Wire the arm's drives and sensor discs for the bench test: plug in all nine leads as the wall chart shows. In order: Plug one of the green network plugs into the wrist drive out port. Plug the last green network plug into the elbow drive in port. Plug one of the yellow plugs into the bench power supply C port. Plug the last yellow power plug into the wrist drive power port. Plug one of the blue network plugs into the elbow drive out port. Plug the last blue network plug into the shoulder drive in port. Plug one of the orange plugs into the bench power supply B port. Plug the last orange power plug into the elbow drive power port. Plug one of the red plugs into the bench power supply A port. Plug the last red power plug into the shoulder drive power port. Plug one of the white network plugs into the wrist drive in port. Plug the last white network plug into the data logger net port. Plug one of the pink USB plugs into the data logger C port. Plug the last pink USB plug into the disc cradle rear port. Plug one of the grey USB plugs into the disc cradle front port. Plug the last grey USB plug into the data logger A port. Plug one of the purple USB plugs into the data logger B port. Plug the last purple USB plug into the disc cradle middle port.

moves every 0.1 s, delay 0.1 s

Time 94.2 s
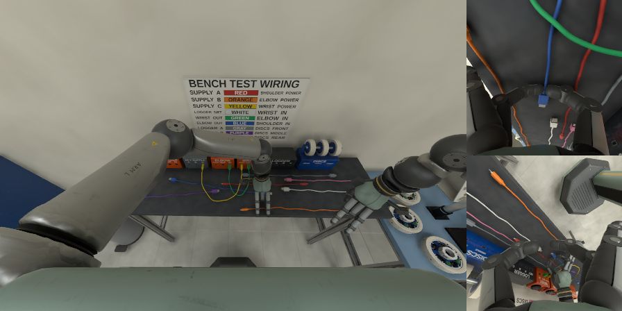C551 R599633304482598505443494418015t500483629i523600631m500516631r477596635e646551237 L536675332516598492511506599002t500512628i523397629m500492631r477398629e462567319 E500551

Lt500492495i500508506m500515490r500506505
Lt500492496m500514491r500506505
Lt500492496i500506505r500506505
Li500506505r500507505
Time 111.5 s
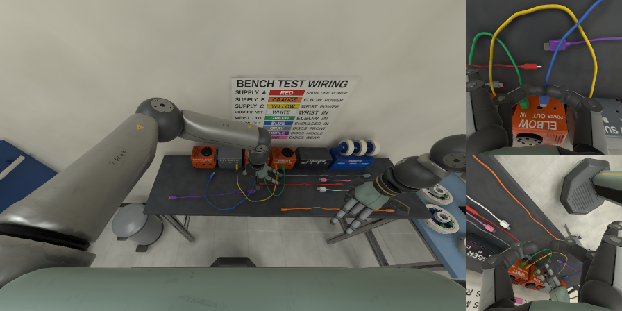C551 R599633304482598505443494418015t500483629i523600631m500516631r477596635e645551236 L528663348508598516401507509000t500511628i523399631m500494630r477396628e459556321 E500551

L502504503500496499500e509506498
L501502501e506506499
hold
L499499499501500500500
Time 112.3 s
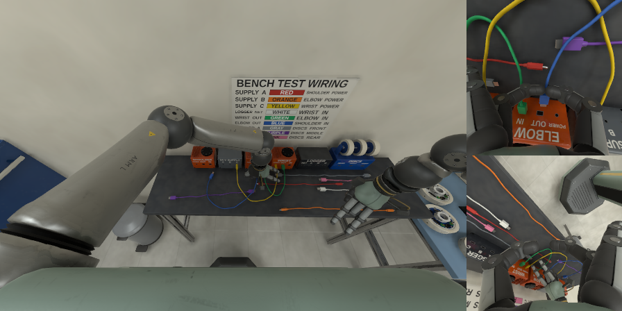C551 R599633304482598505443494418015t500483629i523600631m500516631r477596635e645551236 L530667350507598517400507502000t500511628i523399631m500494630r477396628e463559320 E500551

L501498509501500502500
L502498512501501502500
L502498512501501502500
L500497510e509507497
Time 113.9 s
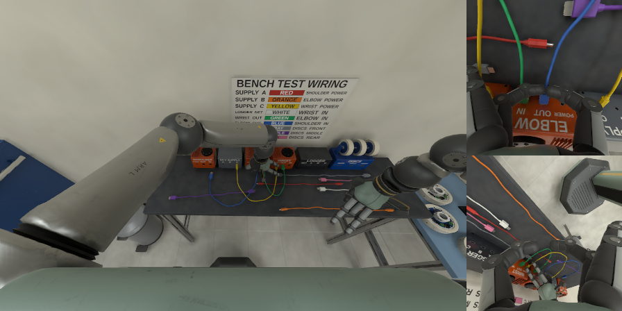C551 R599633305482598505443494418015t500483629i523600631m500516631r477596635e646551237 L532666360503598517400503501000t500511628i523399631m500494630r477396628e469562318 E500551

L495498507502507499500
L495499507504504499500
L497499507504497500500
hold
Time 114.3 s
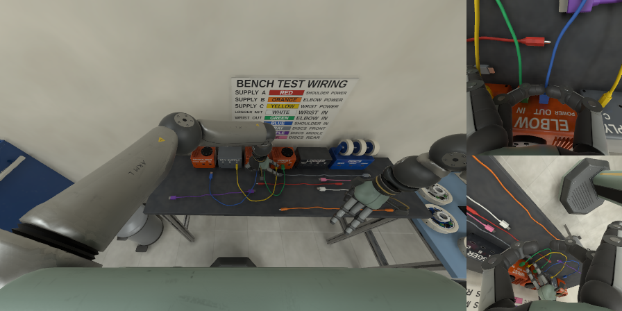C551 R599633305482598505443494418015t500483629i523600631m500516631r477596635e645551237 L531666360505598517400504505000t500511628i523399631m500494630r477396628e469562318 E500551

L499498504
hold
hold
L498498502
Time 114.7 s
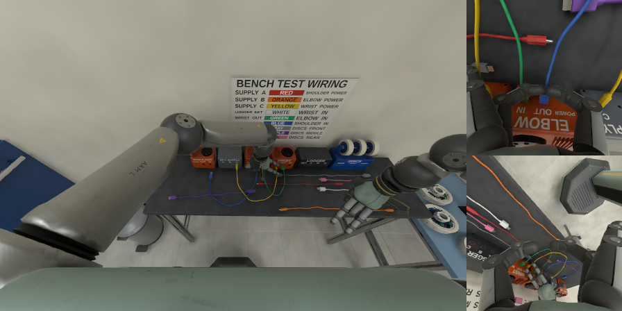C551 R599633305482598505443494418015t500483629i523600631m500516631r477596635e645551237 L531667361504598518400504503000t500511628i523399631m500494630r477396628e469562318 E500551

L498498500
L499499499
L499499497
hold
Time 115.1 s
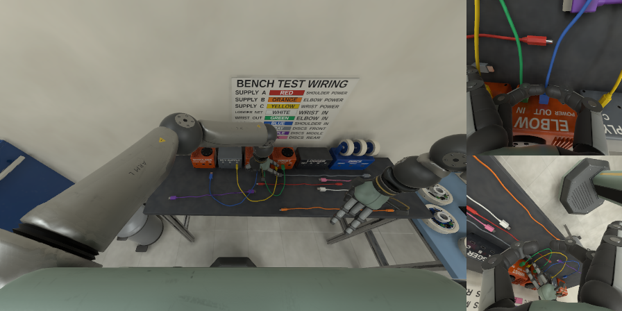C551 R599633304482598505443494418015t500483629i523600631m500516631r477596635e645551237 L531667360504598519400504503000t500511628i523399630m500494630r477396628e469562317 E500551

hold
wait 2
Lt500502501i500498498m500494501r500501501
Lt500507501m500489501
Lt500509501i500498498m500486501
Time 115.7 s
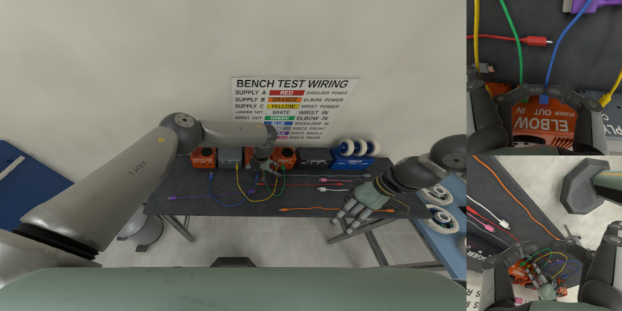C551 R599633304482598505443494418015t500483629i523600631m500516631r477596635e645551236 L531666359504598519400504503001t500511629i523398630m500492630r477397628e469562317 E500551

Li500497497m500488500
Lt500503500m500491500
Li500498498
L499495499t500499500
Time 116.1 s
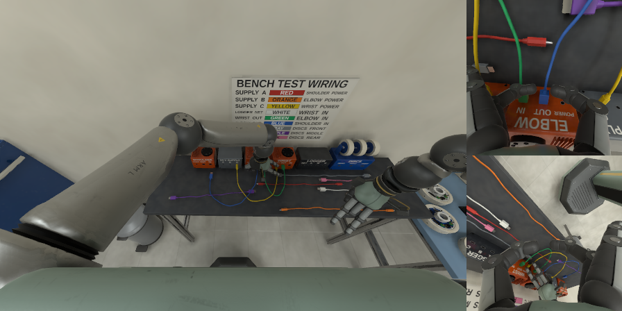C551 R599633304482598505443494418015t500483629i523600631m500516631r477596635e645551236 L531666359504598519400504503020t500518629i523398630m500480630r477397629e469562318 E500551

L499487498499500499500m500499501
L494479492499500498500m500503501
L484474481m500505501
L473474471500499499500m500505500e461478510
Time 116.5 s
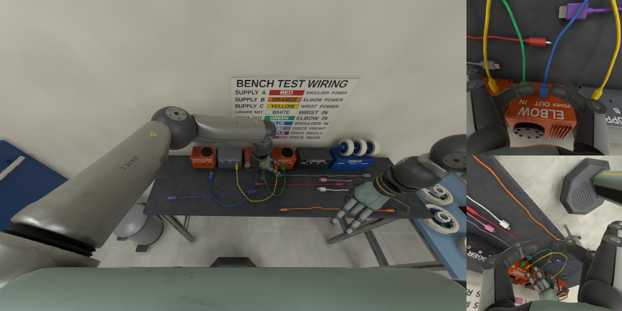C551 R599634304482598505443494418015t500483629i523600631m500516631r477596635e645551236 L530660357506598518400505503020t500518629i523399630m500480631r477397629e465559319 E500551

L465477469
L457484476499500500500
L450492488
L445498498
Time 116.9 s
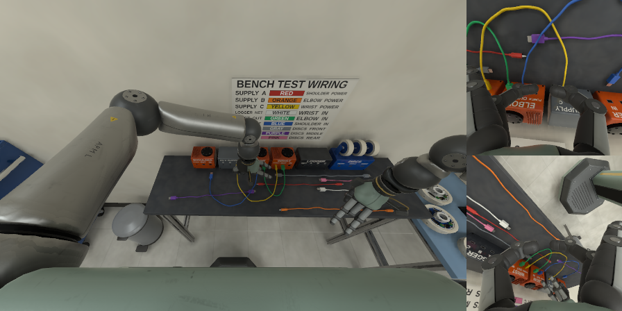C551 R599634304482598505443494418015t500483629i523600631m500516631r477596635e645551237 L514652347507598518400506502016t500518629i523399630m500484631r477397629e446551323 E500551

L443502504e453495497
L444504506
L445506506500499500500
L449513505
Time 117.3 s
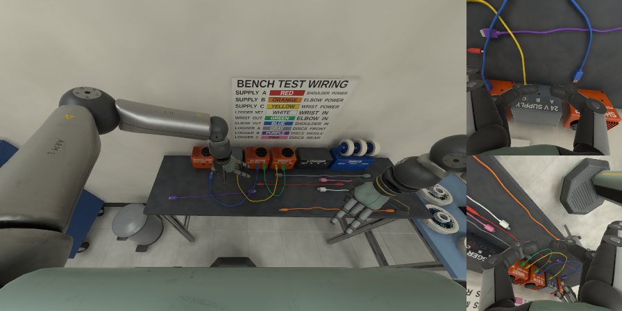C551 R599634304482598505443494418015t500483629i523600631m500516631r477596635e646551236 L490653348506598518400506502016t500518629i523399630m500484631r477397629e424549321 E500551

L453524504
L464526503e479511492
L476520502
L487511501
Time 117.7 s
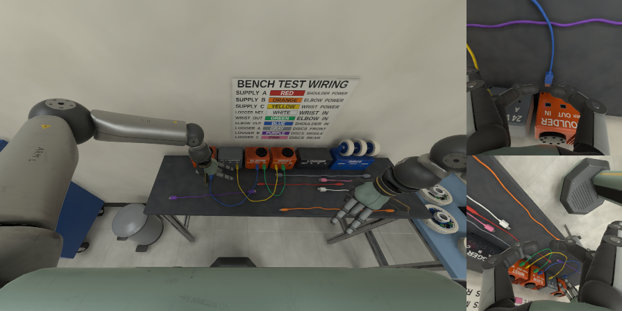C551 R599634304482598505443494418015t500483629i523600631m500516631r477596635e646551236 L473662351507598518400506502016t500518629i523399630m500484631r477397629e410553317 E500551

L495504500
L498500500
hold
hold
L500507498500502500500
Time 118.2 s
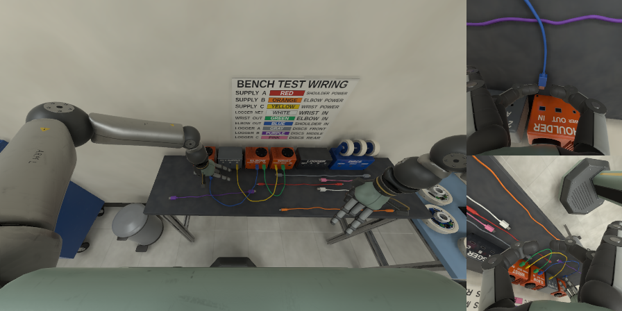C551 R599634304482598505443494418015t500483629i523600631m500516631r477596635e646551236 L471665351506598518400506502016t500518629i523399630m500484631r477397629e407554316 E500551

L501515497500503500500
L502520497500503500500
L502520498500503500500
L501517498
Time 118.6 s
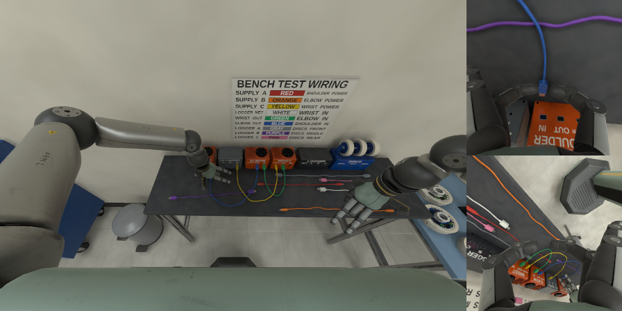C551 R599634304482598505443494418015t500483629i523600631m500516631r477596635e646551236 L472670350507598517400506505016t500518629i523399630m500484631r477397629e409558317 E500551

L500511499
L499505499
hold
hold
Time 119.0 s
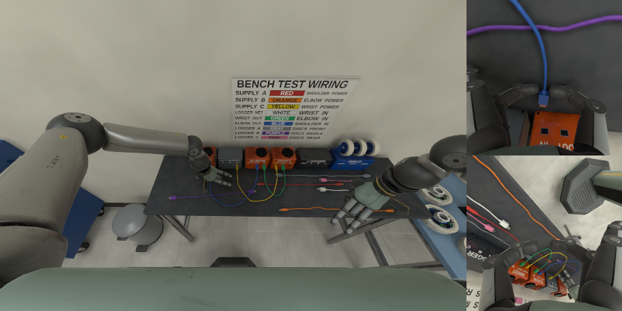C551 R599634304482598505443494418015t500483629i523600631m500516631r477596635e646551236 L472675350507598517400506506015t500517628i523399630m500484631r477397629e410561317 E500551

Lt500501501
Li500499499m500502500
L499501500t500498501m500505500
Lt500497501
R499499499 L500501500t500497501m500505500
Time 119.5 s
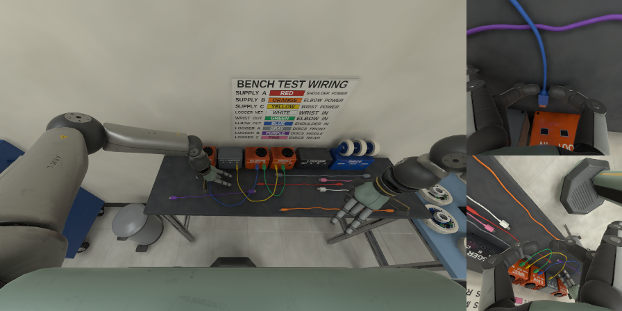C551 R599634304482598505443494418015t500483629i523600631m500516631r477596635e646551237 L472675351507598517400506506011t500516628i523399631m500487631r477397629e410561317 E500551

Lt500497501m500505500
Lt500497501m500505500
Lt500497501m500505500
Lt500497501m500504500
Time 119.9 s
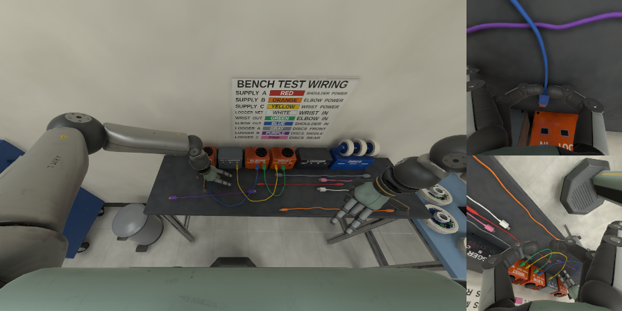C551 R599634304482598505443494418015t500483629i523600631m500516631r477596635e646551236 L472675351507598517400506506003t500513628i523399631m500492630r477397629e410561317 E500551

Lt500499500m500504498r500501501
Lt500495497i500501501m500509494r500503503
Lt500492495i500504504m500515490r500506505
Li500507506r500506505
Li500508506r500506505
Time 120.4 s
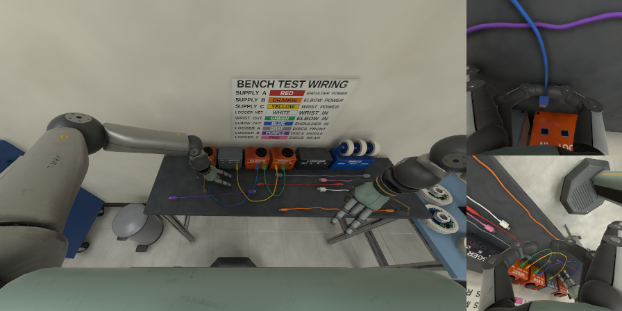C551 R599634304482598505443494418015t500483629i523600631m500516631r477596635e646551236 L472675351507598517400506506000t500511627i523401632m500494630r477401632e410561317 E500551

Lt500492496i500507505r500506505
Li500507505r500507505
Lm500514491r500507504
Lr500507504
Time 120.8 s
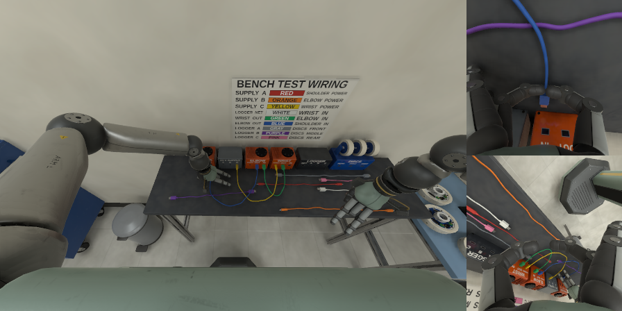C551 R599634304482598505443494418015t500483629i523600631m500516631r477596635e646551236 L472675351508598517400507506000t500511627i523403634m500494630r477408638e410561317 E500551

Lr500507504
Lr500507504
Li500506505r500507504
L498500499
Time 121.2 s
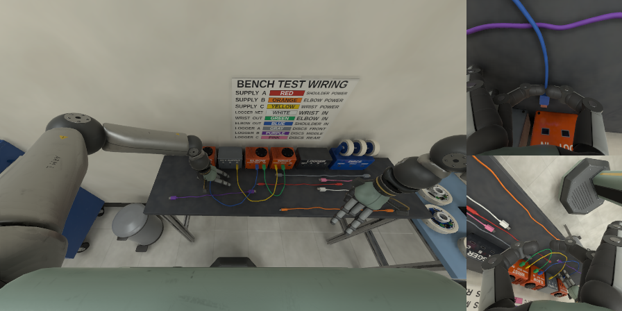C551 R599634304482598505443494418015t500483629i523600631m500516631r477596635e646551236 L472675351508598517400507506000t500511628i523403634m500494630r477415642e410561317 E500551

L497495499t500493497i500507505m500512493r500506503
L497488498t500496498i500506504m500508496r500503501
L498476496t500498500i500502501m500505498r500497498e497482501
L498467493t500497499i500501500r500493496
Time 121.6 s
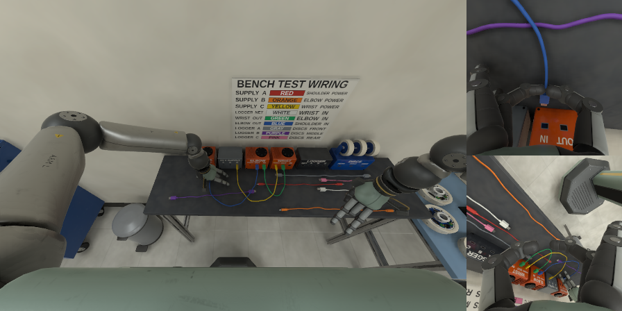C551 R599634304482598505443494418015t500483629i523600631m500516631r477596635e646551236 L472672350507598517400506506000t500511628i523410639m500494630r477420644e409560316 E500551

L497466490500498500500i500502501
L495472489500496500500i500503502
L493495498
L494517507500498500500i500502501
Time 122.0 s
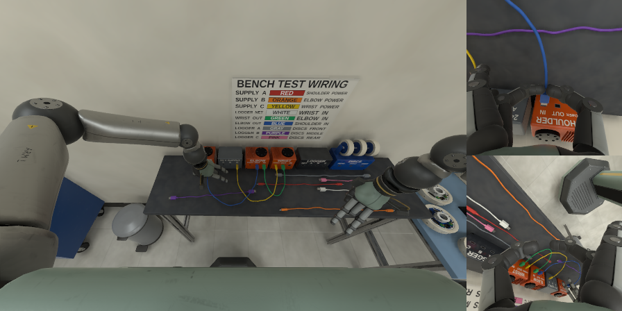C551 R599634304482598505443494418015t500483629i523600631m500516631r477596635e646551236 L471659347507598518400506503000t500512629i523411640m500494631r477413640e405551315 E500551

L496521509
L499513507
L500505503
L499502500
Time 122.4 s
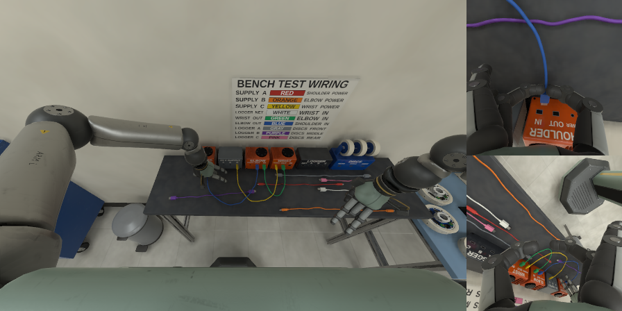C551 R599634304482598505443494418015t500483629i523600631m500516631r477596635e646551236 L470667351506598518400506502000t500512629i523413640m500494631r477413640e406555315 E500551

L499500500
L499500500
hold
hold
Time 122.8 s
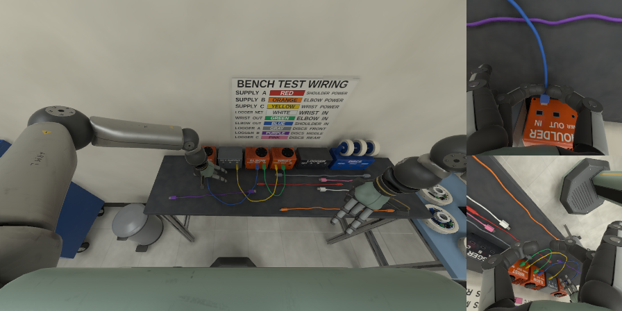C551 R599634304482598505443494418015t500483629i523600631m500516631r477596635e646551236 L470667351507598518400506502000t500512629i523413640m500494631r477413640e406556316 E500551

hold
hold
L500498503502501500500
L502498507503502501500
L503498510504502502500e511496505
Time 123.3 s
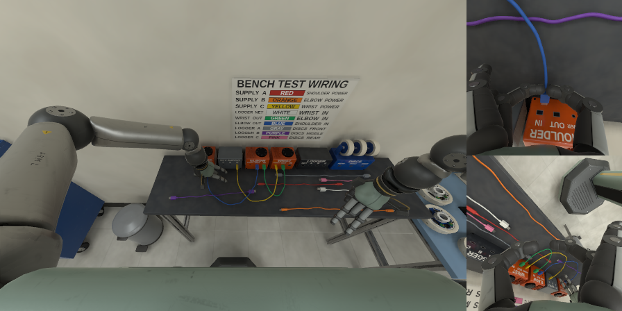C551 R599634304482598505443494418015t500483629i523600631m500516631r477596635e646551236 L470667352507598519400506502000t500512629i523413640m500494631r477413640e406556316 E500551

L503498513505502502500
L502498511
L499499508
L499499507501500500500
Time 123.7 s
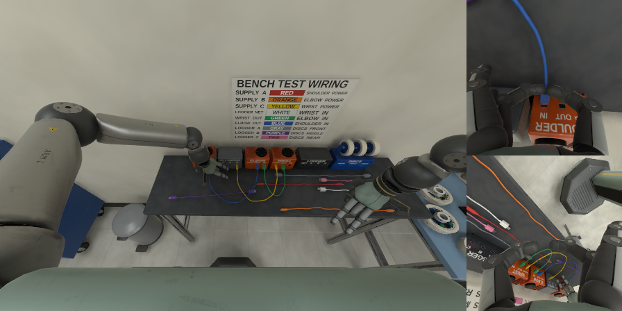C551 R599634304482598505443494418015t500483629i523600631m500516631r477596635e646551236 L471666357505597524400504505000t500512629i523413640m500494631r477413640e410555317 E500551

L499499506
L499498504
Li500499500r500499500
Li500498499r500498499
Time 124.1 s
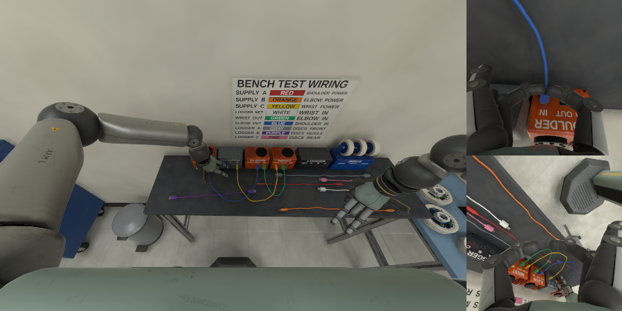C551 R599633304482598505443494418015t500483629i523600631m500516631r477596635e646551237 L471666360505597525400503505000t500512629i523413640m500494631r477413640e411555318 E500551

Li500497498r500497498
L499499501i500497498r500497498
L499500504503500500500i500497498r500496498
L500501508504500500500i500497498r500497498
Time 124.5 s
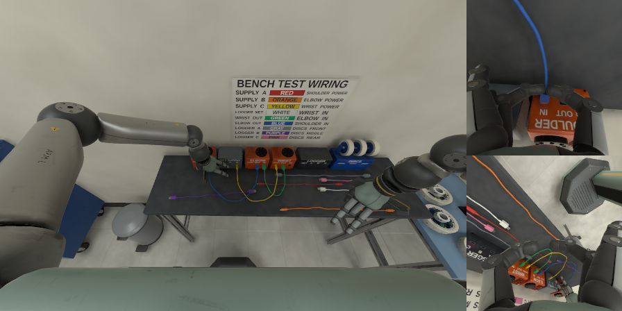C551 R599634304482598505443494418015t500483629i523600631m500516631r477596635e646551237 L471666360505597525400503506000t500512629i523410639m500494631r477410638e411555318 E500551

L501499509498498500500
L501495510492496500500
L499496510495501500500t500496498m500507496
L497499508502507499500
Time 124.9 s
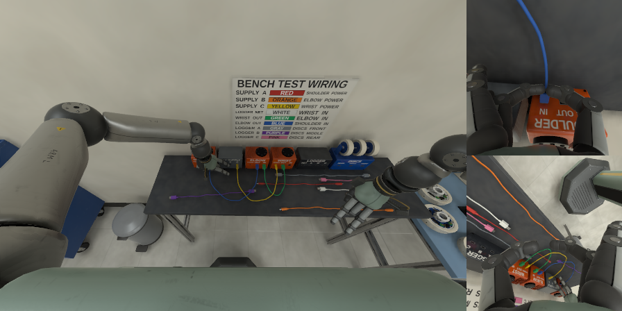C551 R599633305482598505443494418015t500483629i523600631m500516631r477596635e646551237 L472666362504598520400503503000t500512629i523408637m500494631r477408637e413556319 E500551

L498500505504504499500t500495497i500502501m500508495r500502501
L499499506504498500500
L500499506502497500500t500494497i500504502m500510494r500504502
hold
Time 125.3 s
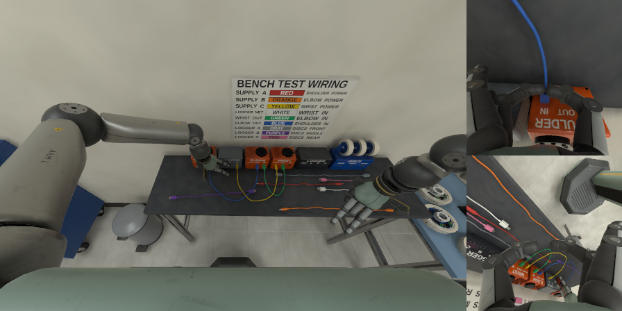C551 R599633305482598505443494418015t500483629i523600631m500516631r477596635e646551237 L471667362504597524400503507000t500512628i523410638m500494630r477410638e412556319 E500551

L499499506501499500500t500493497i500504502m500511494r500503502
Lt500493496i500503502m500512493r500502502
hold
L499498505t500492496i500503502m500513492r500505503
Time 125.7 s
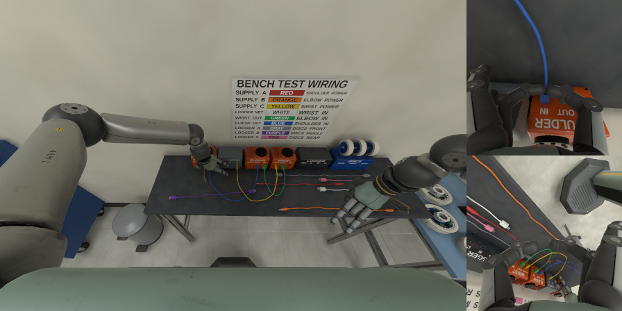C551 R599634305482598505443494418015t500483629i523600631m500516631r477596635e646551237 L471667362504597524400503506000t500511628i523414640m500494630r477412640e412556319 E500551

L499498503t500491495i500504503m500514491r500506503
L499498501i500505503m500515491
L499498498i500505503m500515490r500505502
L499498496
